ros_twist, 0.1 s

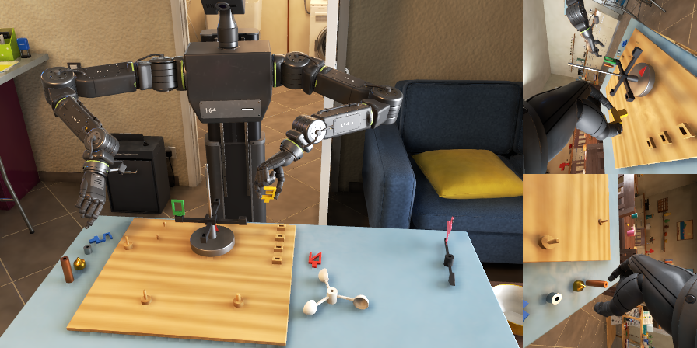R 538 -365 121, 26 -50 -83, 89 46 0, 29, tips 12 11 105, 12 67 105, 6 37 62, -8 33 56, -17 33 50. L 510 103 161, 51 -8 -86, -7 99 -14, 16, tips 13 -20 104, 13 -60 105, 6 -37 54, -8 -35 49, -18 -34 44. Base. Camera 1603 70 797, -88 1 -47, 3 100 -2

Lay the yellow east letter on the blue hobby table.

right_twist: {linear: {x: 0.000, y: 0.000, z: 0.000}, angular: {x: 0.00, y: 0.00, z: 0.00}}
right_gripper: {position: 0.029}
right_thumb: {thumb_x: 0.000, thumb_y: 0.000, thumb_z: 0.000}
right_index: {index_x: 0.000, index_y: 0.000, index_z: 0.000}
right_middle: {middle_x: 0.000, middle_y: 0.000, middle_z: 0.000}
right_ring: {ring_x: 0.000, ring_y: 0.000, ring_z: 0.000}
right_little: {little_x: 0.000, little_y: 0.000, little_z: 0.000}
left_twist: {linear: {x: -0.013, y: 0.103, z: -0.029}, angular: {x: -0.20, y: 0.62, z: 0.27}}
left_gripper: {position: 0.001}
left_thumb: {thumb_x: 0.000, thumb_y: 0.000, thumb_z: 0.000}
left_index: {index_x: 0.000, index_y: 0.000, index_z: 0.000}
left_middle: {middle_x: 0.000, middle_y: 0.000, middle_z: 0.000}
left_ring: {ring_x: 0.000, ring_y: 0.000, ring_z: 0.000}
left_little: {little_x: 0.000, little_y: 0.000, little_z: 0.000}
cmd_vel: {linear: {x: 0.000, y: 0.000}, angular: {z: 0.00}}
